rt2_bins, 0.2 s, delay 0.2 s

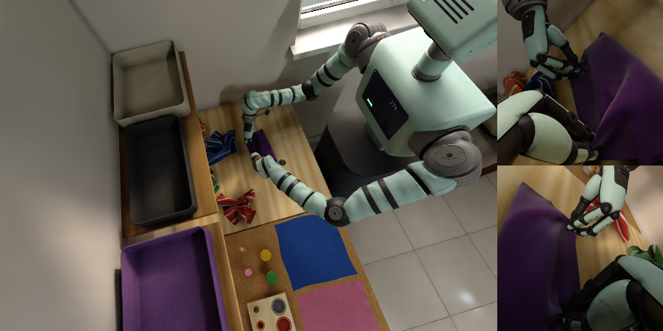R 485 -203 12, 0 0 -100, 51 86 0, 0, tips 12 30 104, 18 36 103, 4 38 105. L 486 -73 13, 0 0 -100, -30 95 0, 0, tips 13 -30 106, 20 -40 105, 4 -40 105. Base. Camera 568 332 955, -4 -40 -92, -96 25 -7

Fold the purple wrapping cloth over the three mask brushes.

0 128 128 130 128 128 128 255 129 134 124 127 123 125 128 125 126 127 128 130 128 128 128 255 129 121 123 127 132 125 128 130 126 128 128 128
